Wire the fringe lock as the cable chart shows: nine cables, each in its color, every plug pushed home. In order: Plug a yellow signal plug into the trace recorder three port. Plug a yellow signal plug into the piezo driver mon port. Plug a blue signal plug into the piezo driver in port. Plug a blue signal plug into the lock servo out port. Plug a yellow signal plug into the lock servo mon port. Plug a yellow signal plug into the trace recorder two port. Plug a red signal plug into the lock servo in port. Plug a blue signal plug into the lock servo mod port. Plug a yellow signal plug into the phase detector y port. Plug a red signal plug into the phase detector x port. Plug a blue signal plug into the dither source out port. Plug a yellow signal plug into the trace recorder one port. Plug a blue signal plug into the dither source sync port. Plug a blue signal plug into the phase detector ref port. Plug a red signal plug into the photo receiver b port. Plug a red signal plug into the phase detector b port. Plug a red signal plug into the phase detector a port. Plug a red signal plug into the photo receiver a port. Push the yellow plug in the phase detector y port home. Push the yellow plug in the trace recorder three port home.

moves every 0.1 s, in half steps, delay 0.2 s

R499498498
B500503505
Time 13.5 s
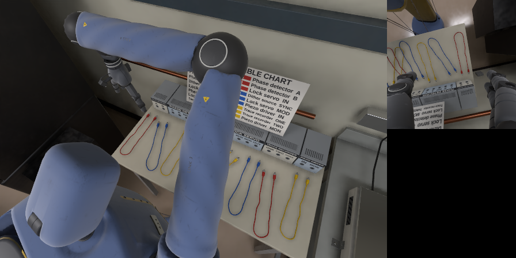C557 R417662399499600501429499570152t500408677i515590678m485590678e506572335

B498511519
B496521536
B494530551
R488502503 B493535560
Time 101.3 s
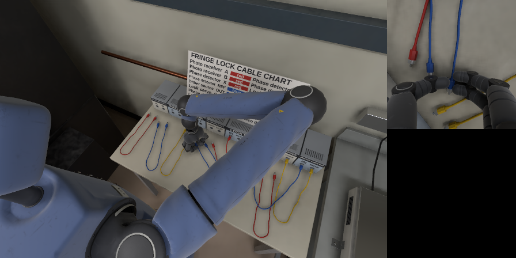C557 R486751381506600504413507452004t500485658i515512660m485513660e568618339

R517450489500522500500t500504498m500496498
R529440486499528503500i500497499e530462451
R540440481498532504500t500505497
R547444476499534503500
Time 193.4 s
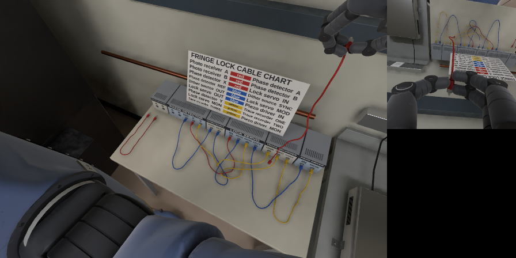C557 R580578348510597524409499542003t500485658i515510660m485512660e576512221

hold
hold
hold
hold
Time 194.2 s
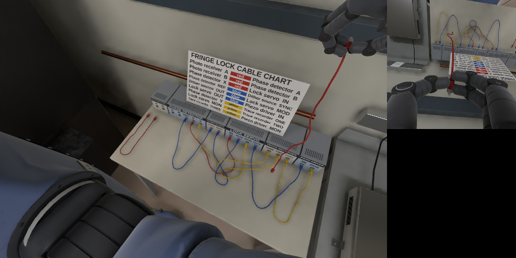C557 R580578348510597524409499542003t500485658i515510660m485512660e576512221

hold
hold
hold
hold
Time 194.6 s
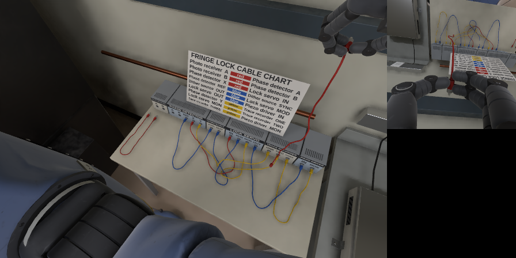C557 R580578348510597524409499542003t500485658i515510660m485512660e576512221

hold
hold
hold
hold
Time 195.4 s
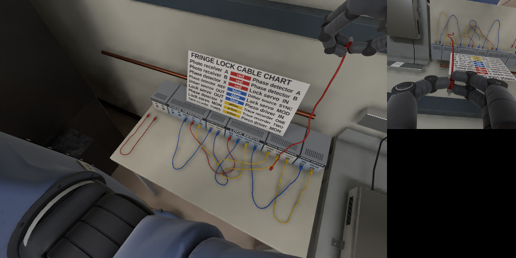C557 R580578348510597524409499542003t500485658i515510660m485512660e576512221

R483496507
R476498511
R470498513500502500500
R463496517
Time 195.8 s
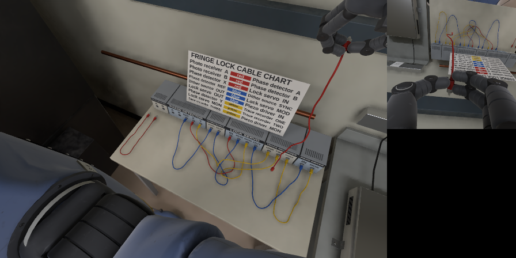C557 R579578348510597524409499542003t500485658i515510660m485512660e575511221

R457496522502500499500e496488515
R447496526502500499500e495484518
R441496527t500512493i500490494m500489494e494484523
R436498533503500501500t500513493m500488494e493482529
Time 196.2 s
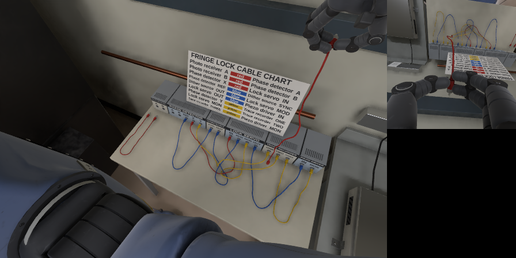C557 R572578352511596524409500542003t500485658i515510660m485512660e574508225

R432500536503502501500t500514491i500488493m500487493
R425496538t500516490i500487492m500486492
R415494542502500499500e485472546
R407496548502500499500e481468554
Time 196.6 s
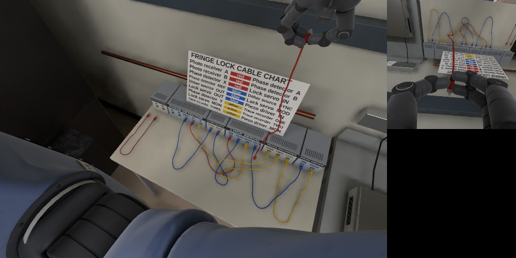C557 R559578360512596525410500543003t500486658i515510660m485512660e571502233

R402500551503502501500m500485492e478468560
R400504552e477472563
R402502551503500501500e476472564
R404502550504502499500e472474567
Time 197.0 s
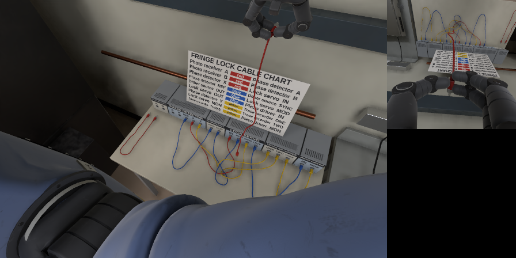C557 R541579370513596525410500545002t500486658i515510660m485512660e566493246

R402500551e467474570
R401500549e466476571
R401500549e462476573
R406500553503500501500e459478575
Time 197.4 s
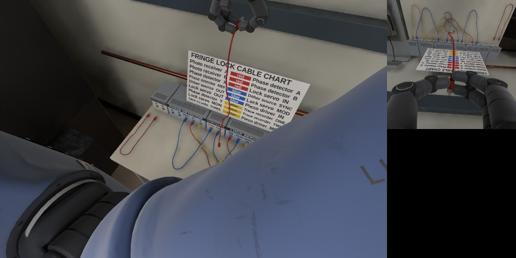C557 R520580381514595527411501546002t500486658i515510660m485512660e557485262

R409502558e459484578
R412502559501502502500e457488579
R412504559e454490582
R409512558e452494583
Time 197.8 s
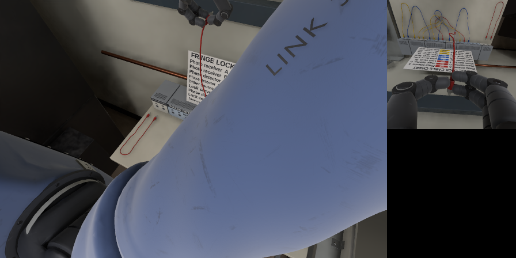C557 R500581393515595527411501546002t500486658i515510660m485512660e546478280

R407520555e450498584
R412524552501500502500e451504581
R419524547499500503500e455508576
R427526542e460512570
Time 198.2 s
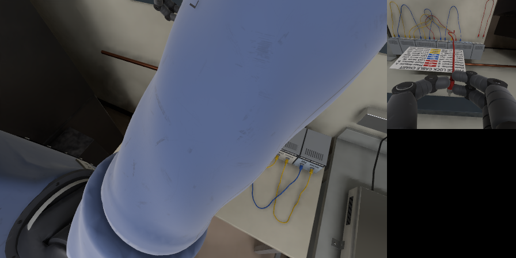C557 R482584406515595527412500547002t500486658i515510660m485512660e533476299

R435526536498500501500e464516565
R443526533498500501500e467518558
R449524532499500503500e471516551
R453522527499500503500
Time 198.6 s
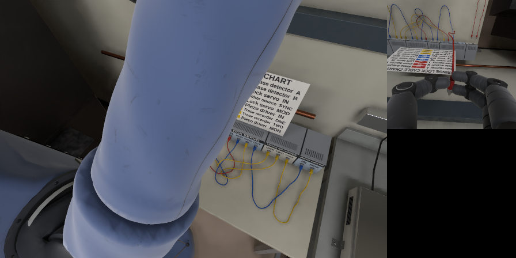C557 R466590416514596525412500547002t500486658i515510660m485512660e523477314

R458520521
R463516517498498501500
R470512513
R475508509
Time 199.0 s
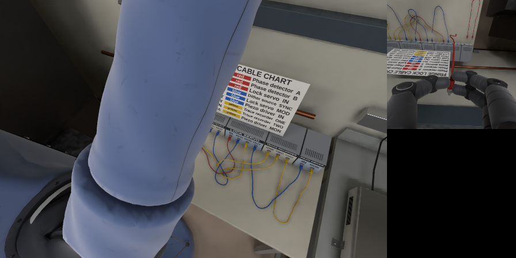C557 R456595422513596524412500548002t500486658i515510660m485512660e516480324

R483504507
R489500502
hold
hold
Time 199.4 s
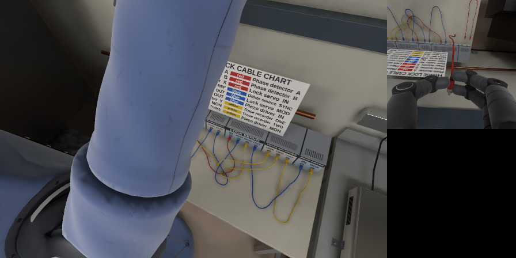C557 R452598425512596523412500547002t500486658i515510660m485512660e513481329

hold
R496498501498500501500
hold
R496500498
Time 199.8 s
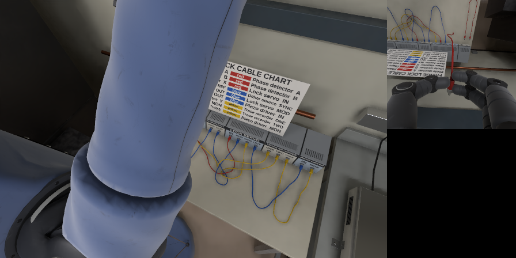C557 R452598425512596524412500547002t500486658i515510660m485512660e513481329

R489512488e499502503
R482526476
R473544460
R467560447
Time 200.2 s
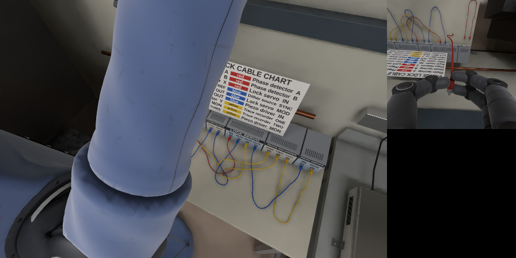C557 R451599425512597523412500547002t500486658i515510660m485512660e513481329

R462564436498500501500e506518520
R458560427497500502500e502516518
R454558425495500503500e500518522
R453560426495500503500
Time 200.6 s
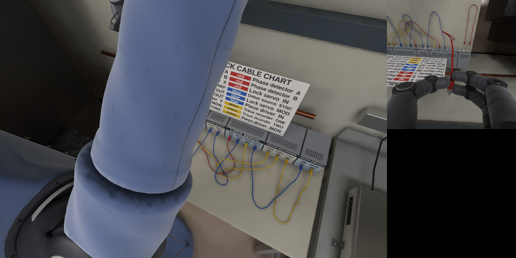C557 R445611414512597523412500547002t500486658i515510660m485512660e513484332

R452560429495500503500
R454562427e487526535
R455566429494500502500e482528538
R453568430492500503500e480532542
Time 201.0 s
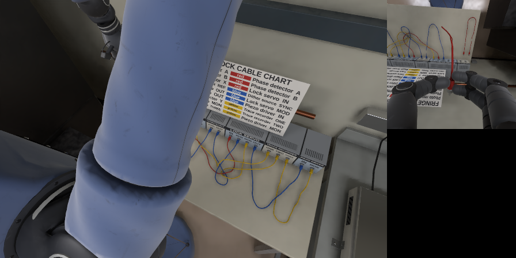C557 R436624398510597520412499547002t500486659i515510660m485512660e512488338

R454570432493500504500
R458568437495500503500
R454576442495500503500
R449584452493500504500e454558564
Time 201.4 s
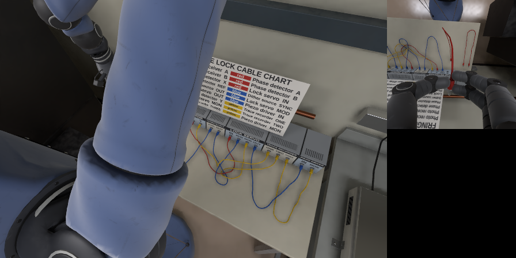C557 R426640383508598517412499547002t500486659i515510660m485512660e506494347

R447592468493500504500e455568569
R450596483492500506500e465582569
R459598503492500506500e474590565
R466594521492500506500e483590557
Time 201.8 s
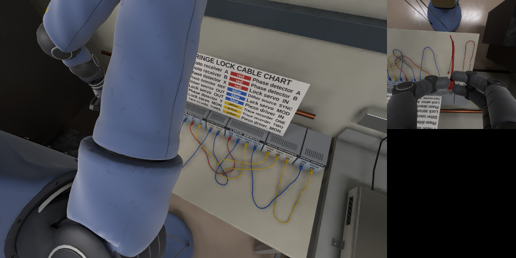C557 R416658373506599513412499548002t500486659i515510660m485512660e495506361

R475592534492500506500e492590549
R483592543493498504500e499588542
R494590552495498503500e504584535
R505588562497496502500e506580530
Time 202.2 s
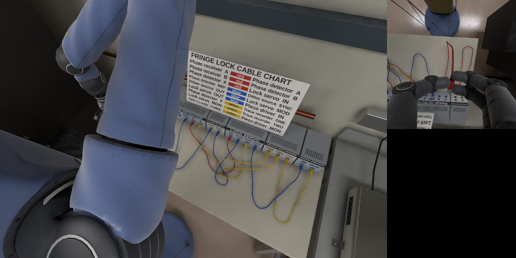C557 R409680377503600505412500548002t500486659i515510660m485512660e490525374

R514582568499494503500e513570523
R520580569499494503500e512566518
R522576569499496503500e513562516
R521572570501496502500e513566516
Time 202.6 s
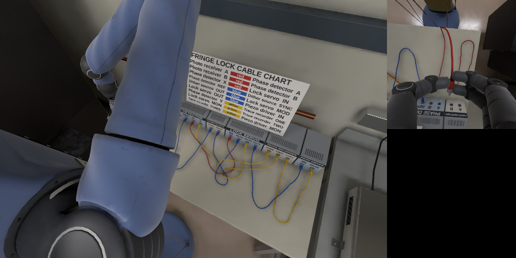C557 R409699390501600501411500545002t500486659i515510660m485512660e490542381

R522568572501496502500e535592513
R523566571501496502500e556622508
R532566573e544606504
R536564575e530590502
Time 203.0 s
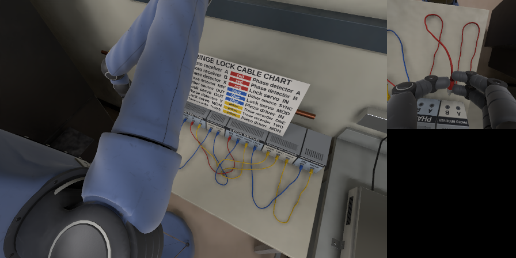C557 R414716405499600500409499542002t500486658i515510660m485512660e493558384

R538562575e528590498
R542562573
R540554567
R536540558e508548497
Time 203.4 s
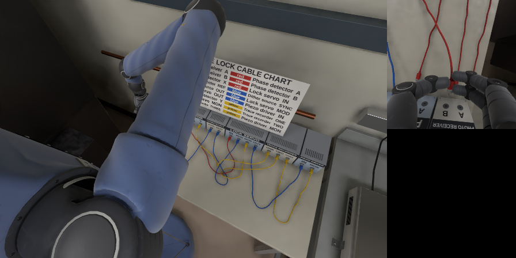C557 R421731421499600499409499541002t500486658i515510660m485512660e500579385

R526526543e516554494
R519518528502500499500e513544494
R510506515
R502500503
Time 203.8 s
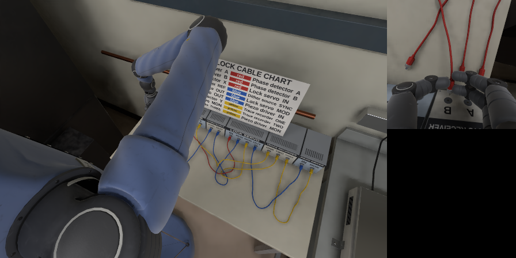C557 R429741433499600500409499541002t500486658i515510660m485512660e502591384

hold
hold
hold
hold
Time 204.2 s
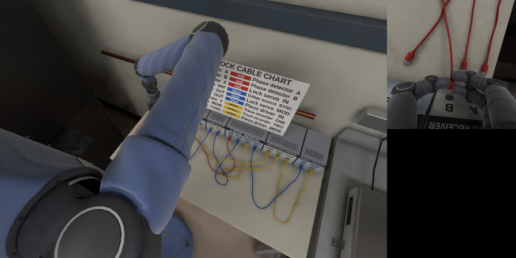C557 R430742435499600500409499541002t500486658i515510660m485512660e503593384

hold
R502500499
hold
hold
hold
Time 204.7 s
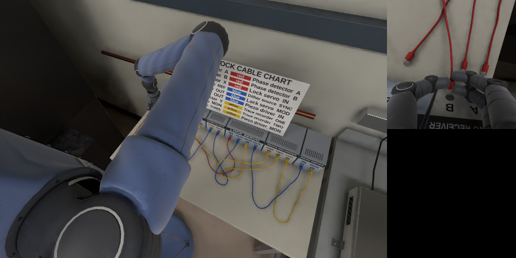C557 R431742435499600500409499541002t500486658i515510660m485512660e503593384

R497496499502500499500
R497496502503498498500
R498496504503498498500
R500498507
R502498511
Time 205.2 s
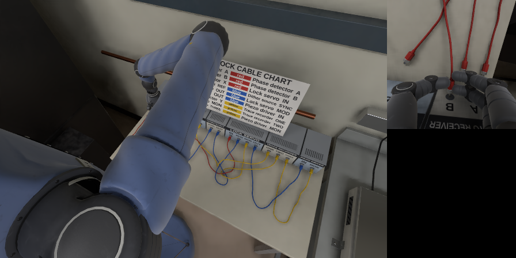C557 R431742436500600501409499541002t500486658i515510660m485512660e503593384

R505498511
R507496514
R509494521
R509496521
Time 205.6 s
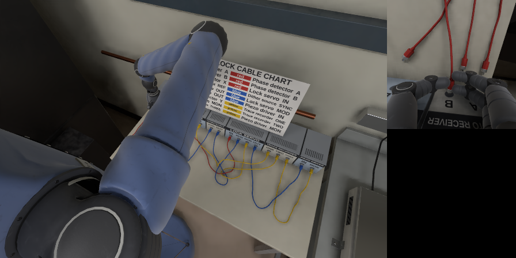C557 R431742438500600502409500541002t500486659i515509660m485512660e502593384

R507496514
hold
hold
R503496508t500515490i500489493m500487492
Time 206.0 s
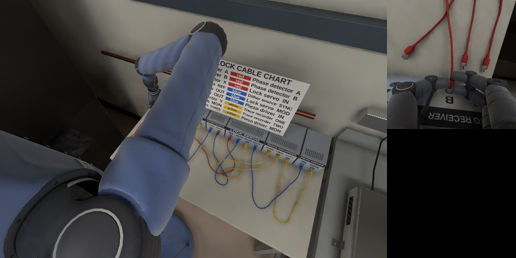C557 R432742439500600502409499540002t500485659i515509660m485512661e502593384

R499496503t500508494i500496496m500494495
Rt500499499i500505500m500503499
R499492503t500494500i500509500m500507499
R501480497i500509501m500507500
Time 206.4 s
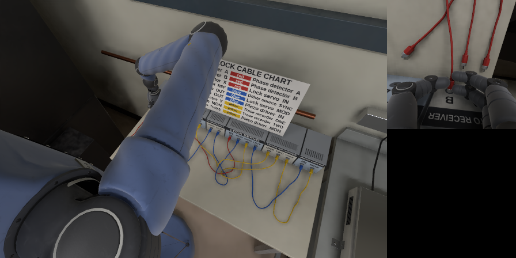C557 R432742439500600502409499541003t500485659i515510659m485512660e502593384

R502470489t500495501m500506501
R512466475500504500500t500498500i500502501m500504501
R520468462500510500500m500501500e540478485
R522478461498522501500t500501500m500499500e539490486
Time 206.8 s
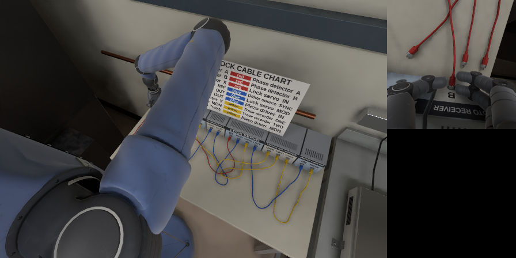C557 R433738438500600502409499541017t500480659i515519660m485519660e504591384

R518488469498532501500
R517494472498536501500
R519496471498538501500
R524496464500538500500
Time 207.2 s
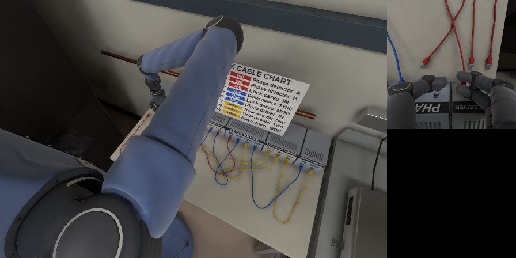C557 R438734431500600502418499557016t500480659i515519661m485519660e513588381

R528496459500538500500e543512478
R531494460498536501500e543508478
R533496459498536501500
R531498460498534501500
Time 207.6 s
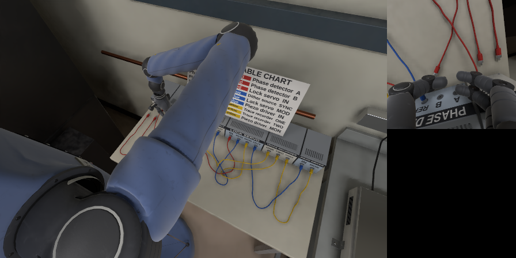C557 R444733423500600502437498578016t500480659i515519661m485519660e522591376

R528496467498532501500
R520500472497524499500
R513500479499516498500
R505498489499508498500
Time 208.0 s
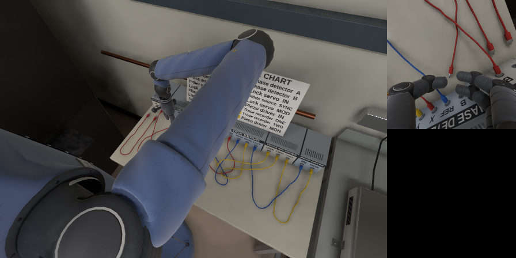C557 R451733416499600501458498591016t500480659i515519661m485519660e533593370

R499498496500504500500
hold
hold
R488516503e488508508
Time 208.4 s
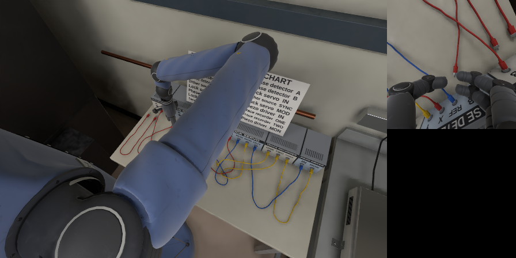C557 R453733414500600501464499593016t500480659i515519661m485519660e535594368

R480536506
R478546507
R487544509
R492544506
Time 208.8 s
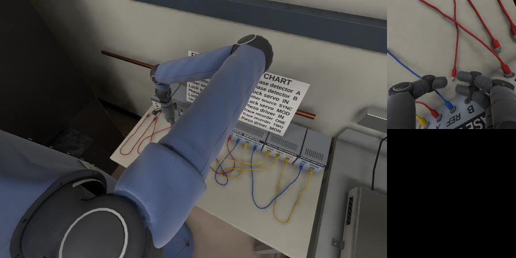C557 R450739414500600501464499593016t500480659i515519661m485519660e533597370

R497538502
R498528501
R499520498e491514501
R497512499
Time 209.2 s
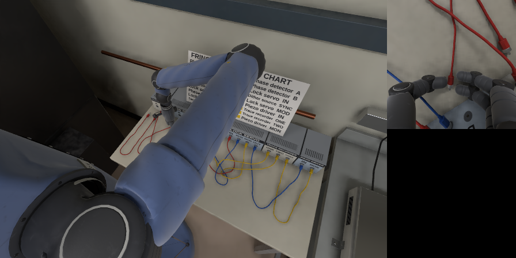C557 R449748416500600501464499593016t500480659i515519661m485519660e530604371

R496506501
R496504498
hold
hold
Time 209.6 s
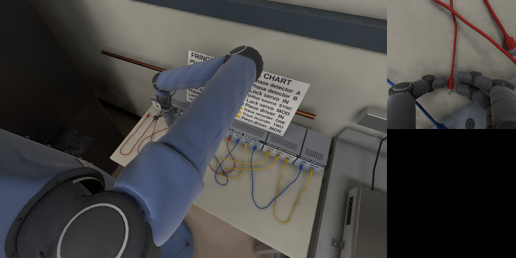C557 R449751416500600501464499593015t500480659i515519661m485519660e529606371

Rt500505500i500494500m500495500
R496500498
Rm500495500
Rt500499500m500499500
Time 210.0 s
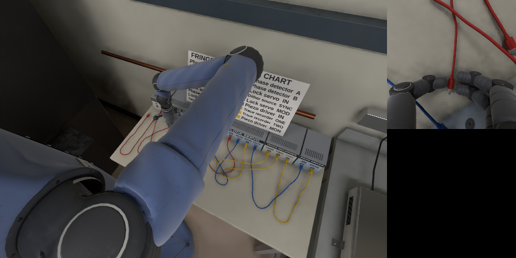C557 R449751416500600501464499593011t500483659i515516661m485517660e529606371

Rt500505496i500495497m500495497
Rt500511493i500490495m500490495
Rt500516490i500487492m500487492
Rm500487493
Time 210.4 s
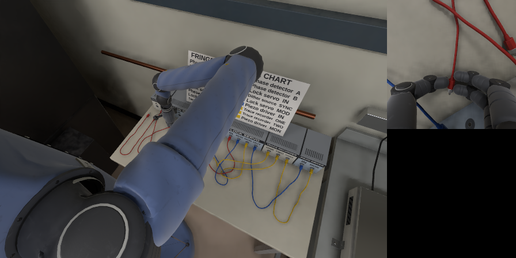C557 R449751416500600501464499593007t500484658i515513660m485514660e529606371

Rt500514492i500487493
hold
hold
hold
hold
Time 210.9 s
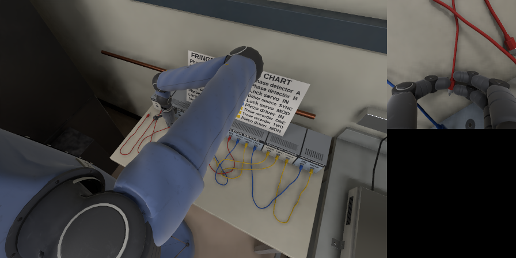C557 R449751416500600501464499593004t500486657i515512660m485514660e529607371

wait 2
R497494499
R497488499
R498470501
R501456502499498498500
R507458507498490497500
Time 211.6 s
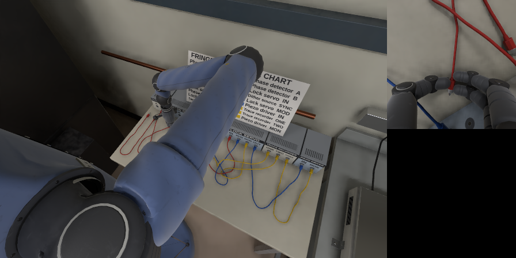C557 R449750416500600501464499593004t500486657i515512660m485514660e529606371

R509470511495480496500e486470512
R507482510494472494500e477472516
R506490508493466493500e472474519
R503496505493464493500e464480522
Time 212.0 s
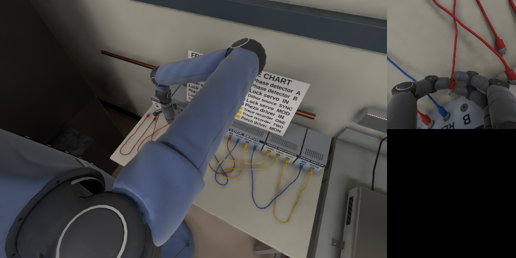C557 R451743417501600500457501590004t500486657i515512660m485514660e529600372

R505498504493464493500
R504494507493464493500
R507502503492464491500
R507500507492464491500
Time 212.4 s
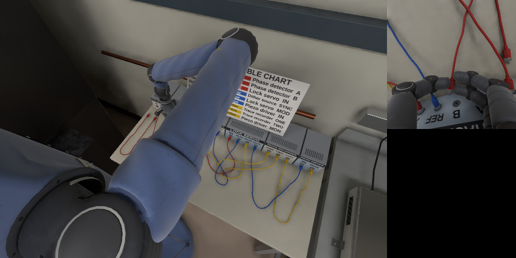C557 R452741419506600496435507576004t500486657i515512660m485514660e522594376

R507500507493464493500e459484518
R504500507494468494500e463484517
R504500507496474493500
R502502503497482495500
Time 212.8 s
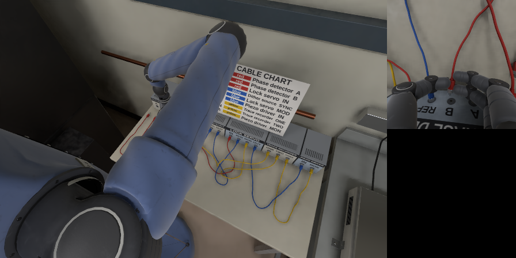C557 R454742420513599492418515554004t500486657i515512660m485514660e514591380

R502496503498488497500
hold
hold
hold
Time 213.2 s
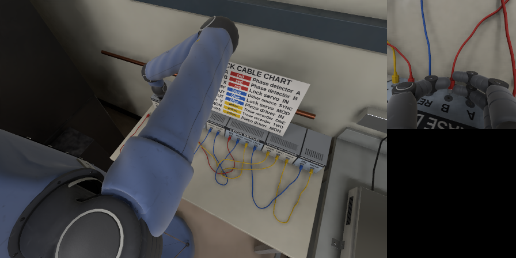C557 R456743421518598492411519541003t500486658i515511659m485514659e509589382

R499498503502498499500
R503496508503498498500
R504496509
R504496509502500499500
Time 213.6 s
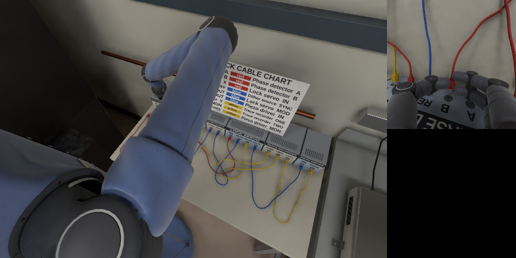C557 R456743421518598493410520540003t500486658i515511659m485513659e509589382

R504498509
R505498511
R507496517
R507494522t500515491i500488494m500487494
